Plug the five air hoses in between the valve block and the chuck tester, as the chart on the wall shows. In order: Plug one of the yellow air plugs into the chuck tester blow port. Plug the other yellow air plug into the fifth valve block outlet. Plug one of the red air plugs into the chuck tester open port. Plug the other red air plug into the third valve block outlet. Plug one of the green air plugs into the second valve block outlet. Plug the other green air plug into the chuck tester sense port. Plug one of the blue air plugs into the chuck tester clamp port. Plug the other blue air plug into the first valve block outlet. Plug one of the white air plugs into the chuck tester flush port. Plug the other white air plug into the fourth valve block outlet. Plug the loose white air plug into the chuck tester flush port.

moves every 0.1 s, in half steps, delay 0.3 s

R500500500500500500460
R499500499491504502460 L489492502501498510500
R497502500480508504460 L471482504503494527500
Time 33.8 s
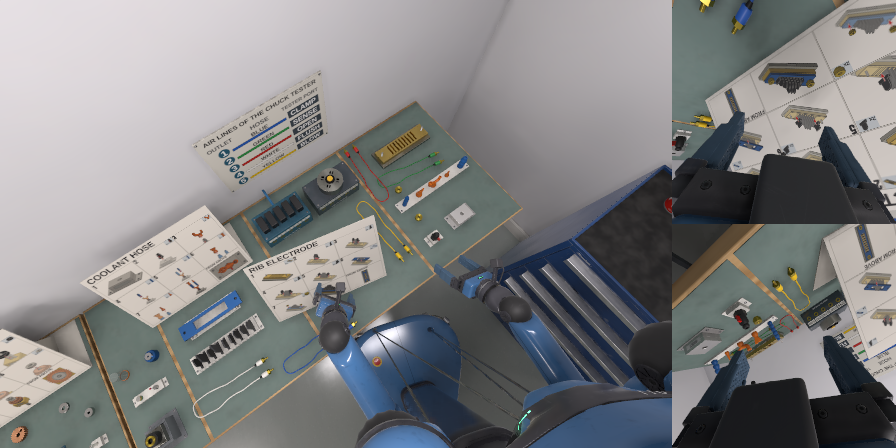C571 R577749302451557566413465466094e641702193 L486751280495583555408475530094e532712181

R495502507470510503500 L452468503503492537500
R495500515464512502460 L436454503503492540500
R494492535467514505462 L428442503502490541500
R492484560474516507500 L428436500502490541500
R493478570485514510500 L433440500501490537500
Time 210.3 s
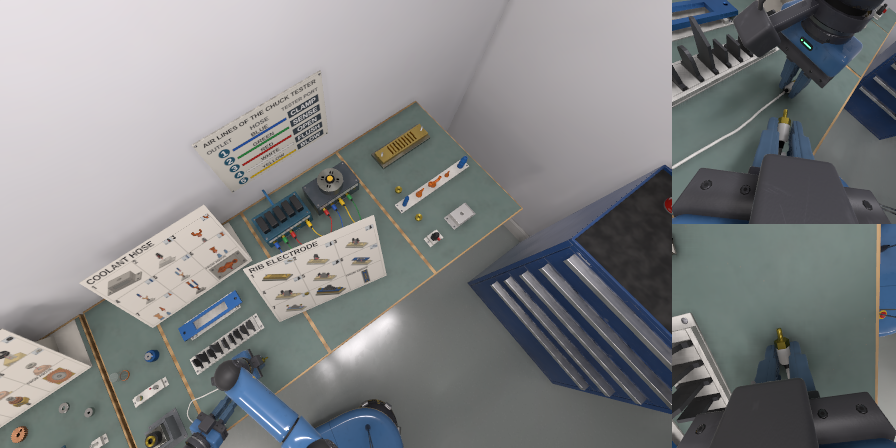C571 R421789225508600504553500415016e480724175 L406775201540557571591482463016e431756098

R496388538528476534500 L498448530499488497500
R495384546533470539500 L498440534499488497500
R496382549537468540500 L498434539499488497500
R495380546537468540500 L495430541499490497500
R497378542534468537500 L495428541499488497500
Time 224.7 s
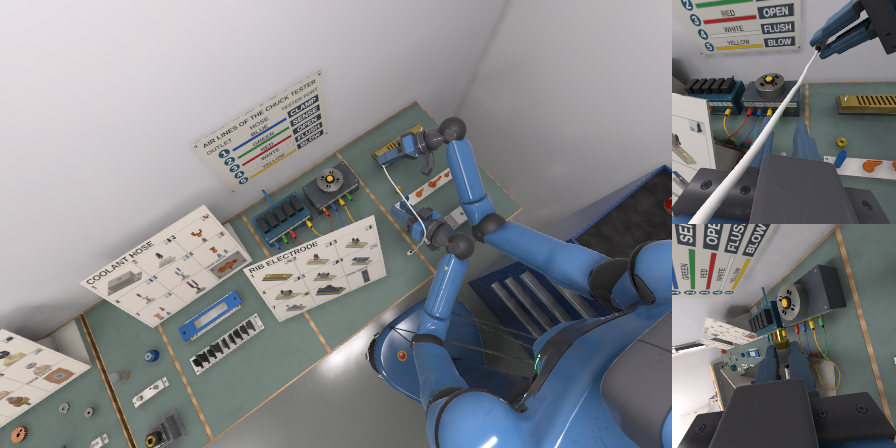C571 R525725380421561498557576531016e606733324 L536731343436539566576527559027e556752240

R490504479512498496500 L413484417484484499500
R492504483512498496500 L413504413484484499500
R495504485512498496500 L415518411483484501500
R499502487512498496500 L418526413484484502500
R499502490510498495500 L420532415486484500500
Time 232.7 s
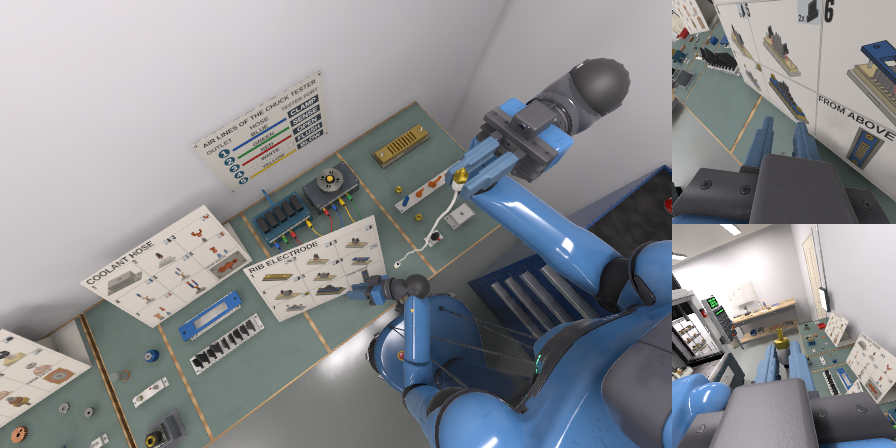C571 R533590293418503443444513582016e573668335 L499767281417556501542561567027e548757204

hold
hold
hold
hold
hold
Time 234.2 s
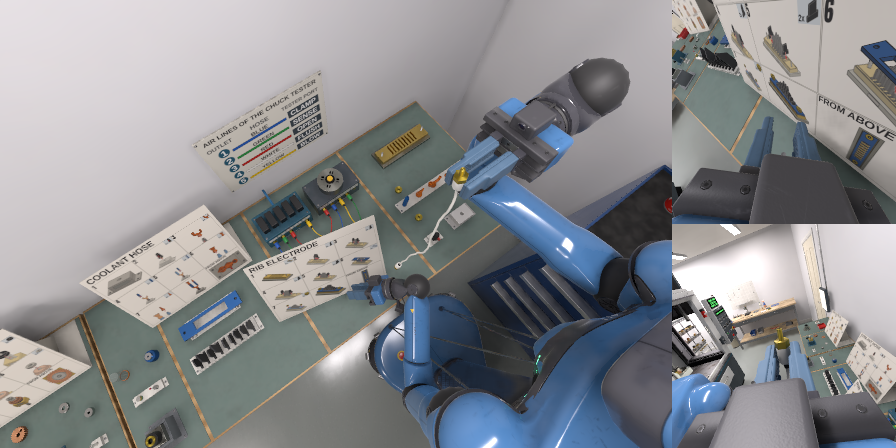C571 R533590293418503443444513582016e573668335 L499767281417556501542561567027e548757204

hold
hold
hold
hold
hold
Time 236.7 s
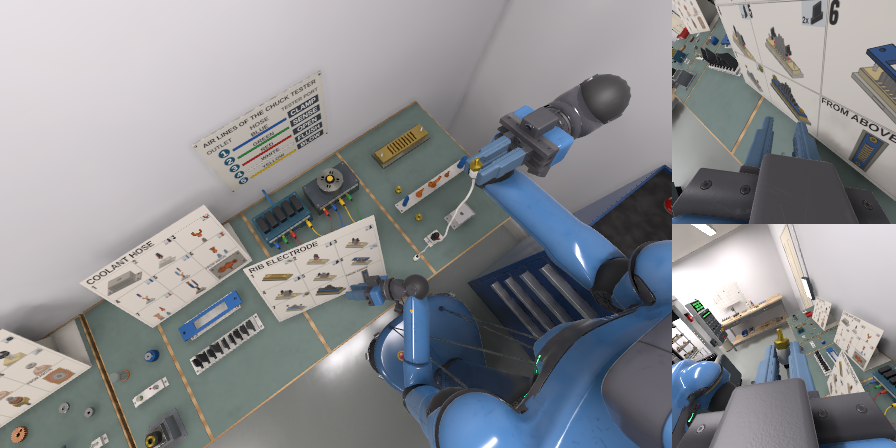C571 R548613308412509453455523586016e593686348 L498766280417556501542561567027e548757204

R490594541491518485500 L415444469
R483594548492518483500 L420446472
R477590554490520482500 L429454478
R470586557490520482500 L440464482501500503500
R465584561490520482500 L454472487
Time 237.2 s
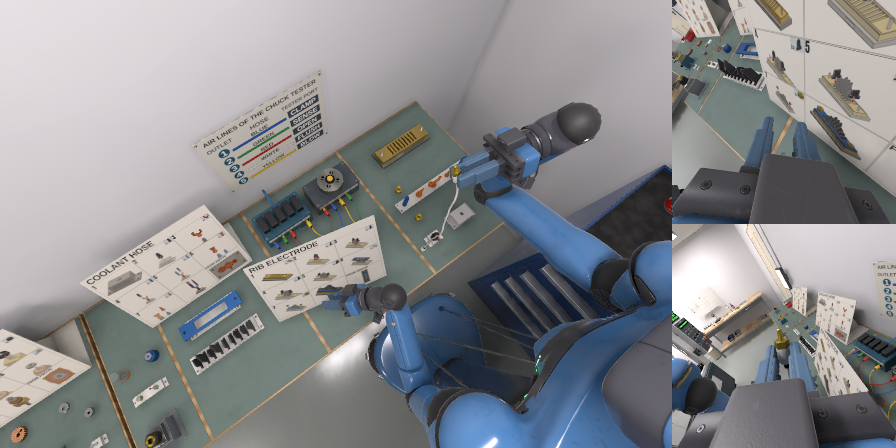C571 R549638319408517465473535590016e601708343 L478753272418558501543560568027e550757205

R463580564489522481500 L477484492
R462576566489522481500 L493494496499500502500
R461574568489522483500
R459572567489522483500
R460568565489522481500
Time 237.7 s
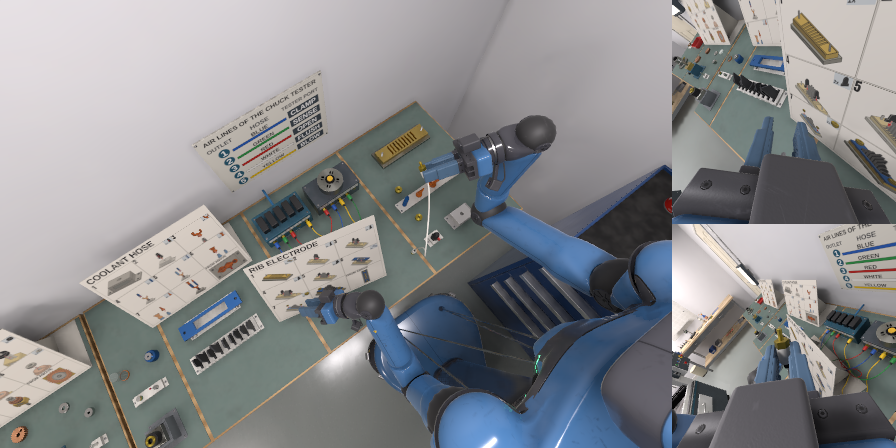C571 R540662336407531480497547588016e602723333 L464744267418557501542560568027e548757212

R464568560489522481500
R469570551490522482500
R473570545491522485500 L500498500
R478570538491520485500
R481568533491518485500
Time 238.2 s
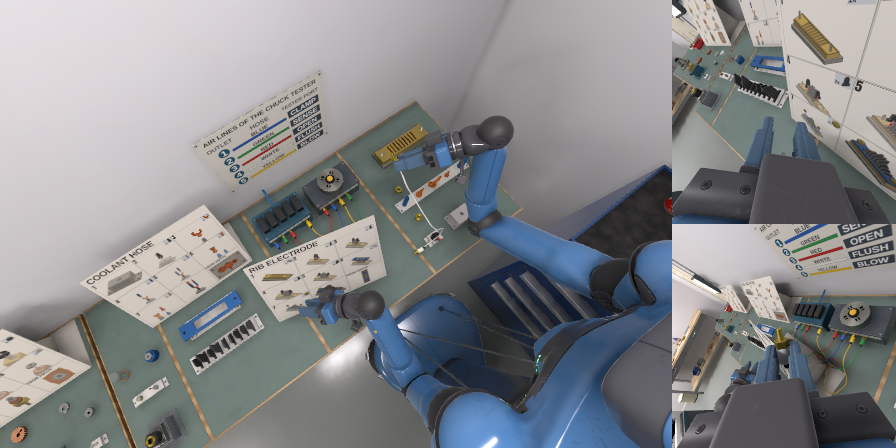C571 R529683353411546494523554581016e601728327 L464744267418557501542561567027e548757212

R484566528493518486500
R488564523493518486500
R489560517492516487500
R490554515493514488500
R493548515495512490500
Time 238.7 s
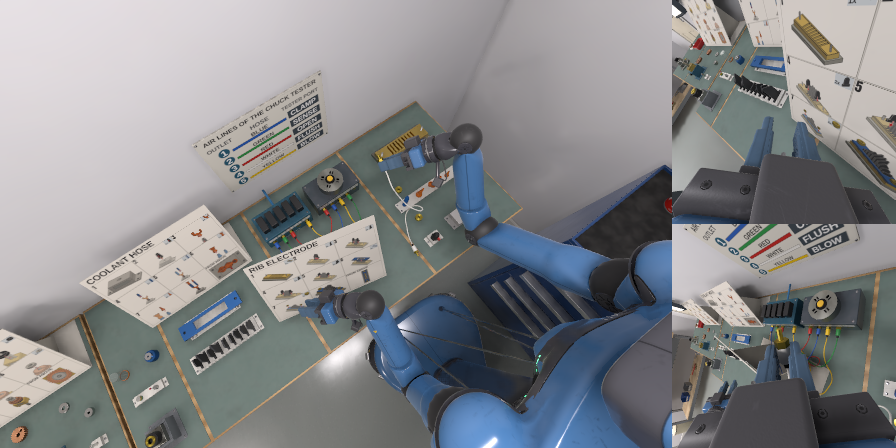C571 R523703364419559505545556570016e600732321 L464744267417557501542561567027e548757212

R495540511495510492500
R498524506
hold
hold
R500498500
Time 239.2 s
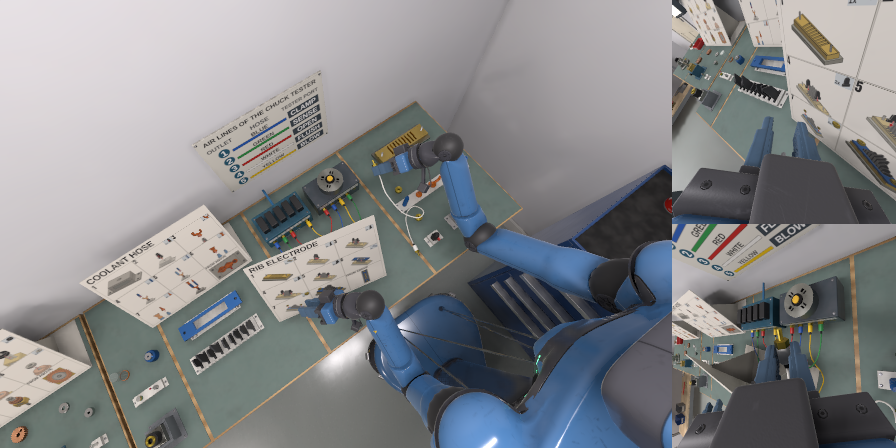C571 R520718368427568511559554560016e599734318 L464744267418557501542561567027e548757212

hold
hold
hold
hold
hold
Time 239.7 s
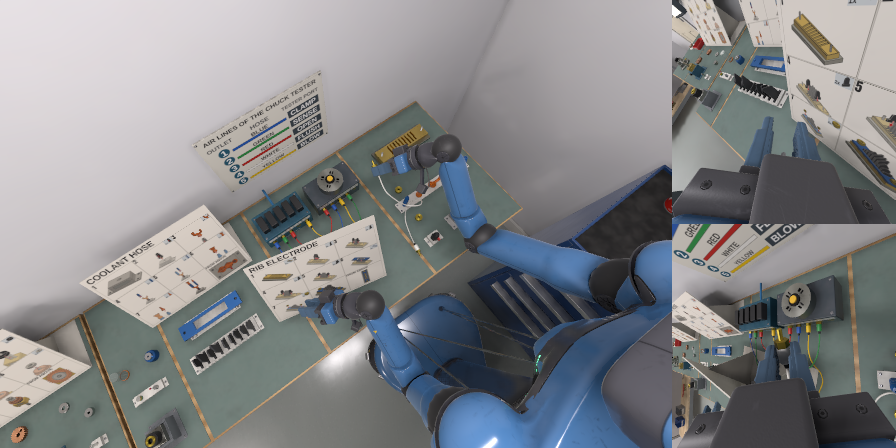C571 R520719368427568511560554559016e599735317 L464744267417556501542561567027e548757212

hold
hold
hold
hold
R488492497483496504500 L500500500496500500500
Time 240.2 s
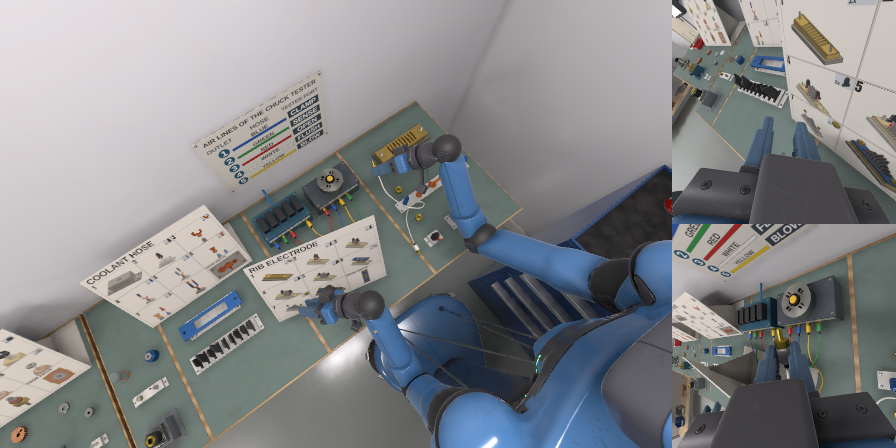C571 R520719368427568511560554559016e599735317 L464744267417557501542561567027e548757212

R471484493468490505500 L500498500490502501500
R457490489462488507500 L498496496487502501500
R448498485461490508500 L497494493488502500500
R452502486463490509500 L497494493488500500500
R467502488468492508500 L497496493490500501500
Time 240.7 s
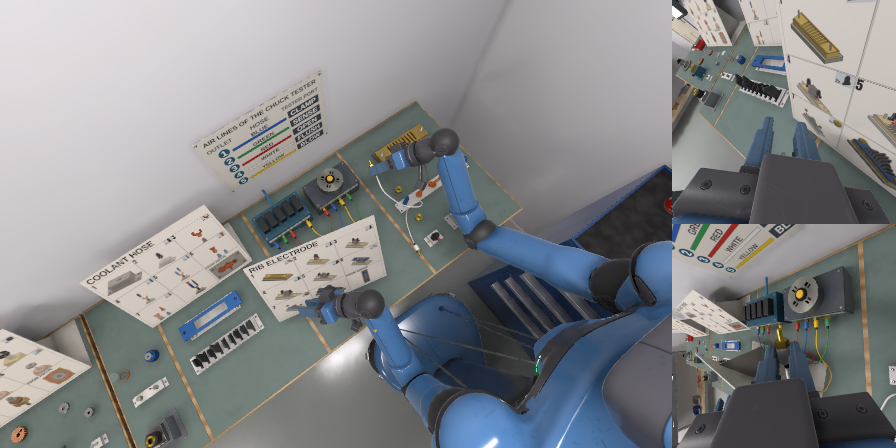C571 R517717367426567501557562554016e598731321 L464744267417556499542563565027e547757212

R484500495482496505500 L499498497493500500500
R497498498
hold
hold
hold
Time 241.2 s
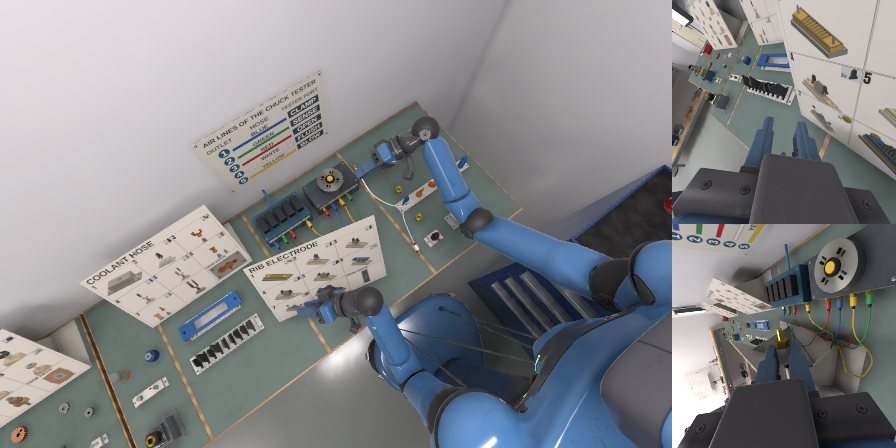C571 R506718364423559475549579537016e594725326 L463743265417556494543569558027e546757214

B504499505
B510497515
B516494526
B522492534
B527491541
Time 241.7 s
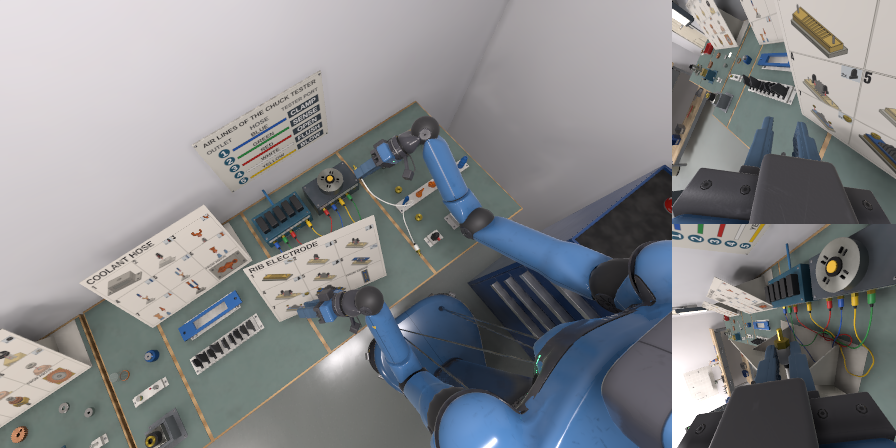C571 R506717364423559475548579537016e593725326 L463743265417556493542569558027e546757215

R498502503 B530491547
B532491551
B533490552
B532490550
B529491546
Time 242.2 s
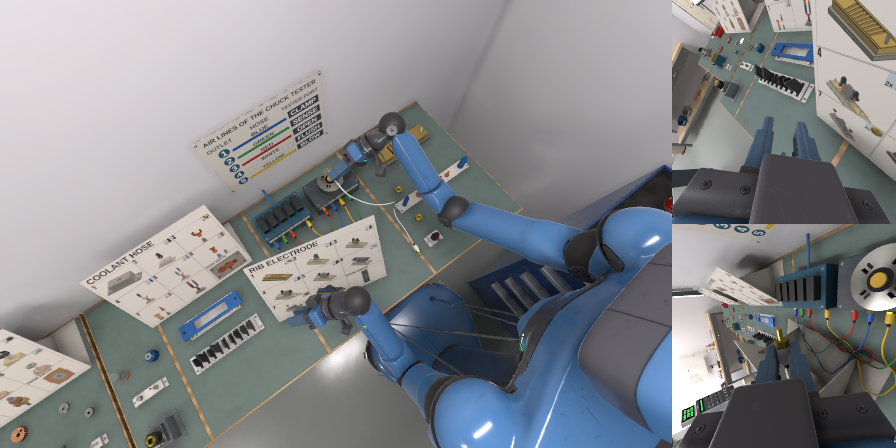C571 R483717362427559464542579544016e575725336 L455743258419556482534569563027e544757220

B525492539
B520493532
B514495522
B507498512
hold
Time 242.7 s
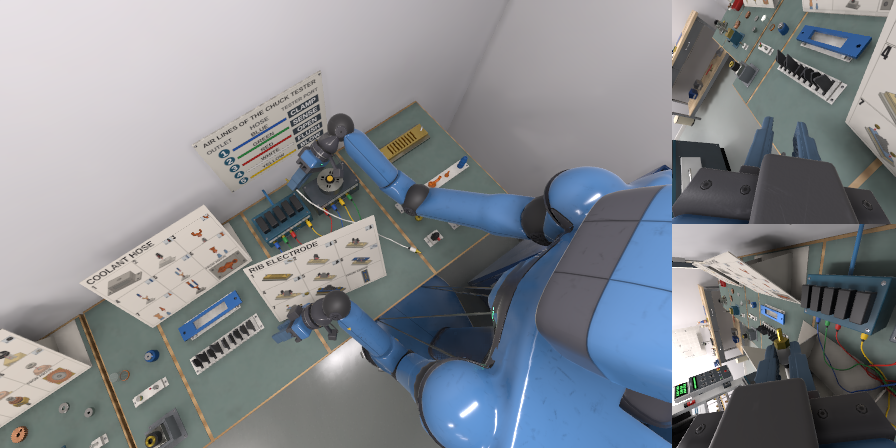C571 R454718355435559452534579551016e550725346 L445743247424556467522569568027e540757225

hold
hold
hold
hold
hold
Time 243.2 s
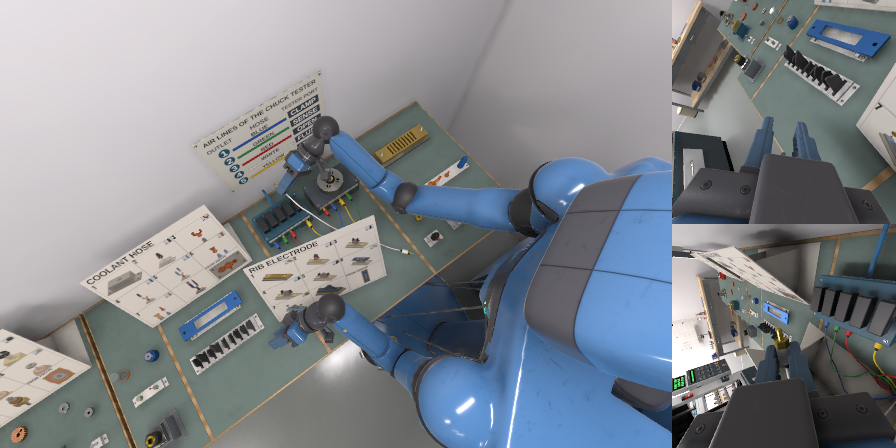C571 R447717351437559449532579552016e543725347 L443743243425556464519569570027e539757226

hold
hold
hold
hold
R500504500 L500504500
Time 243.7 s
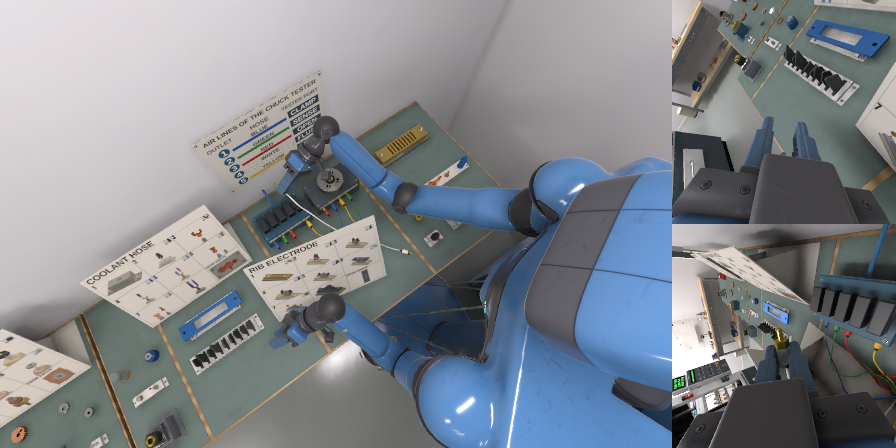C571 R447718352437559449532579552016e543725347 L443743244425556464519569569027e539757226

R500516500e500516500 L500516500e500516500
R500532500e500534500 L500532500e498534501
R500544500e500544500 L500544500e502542499
R500550500e503544498 L500550500e505542496
R500548500e502544499 L500546500e505540496
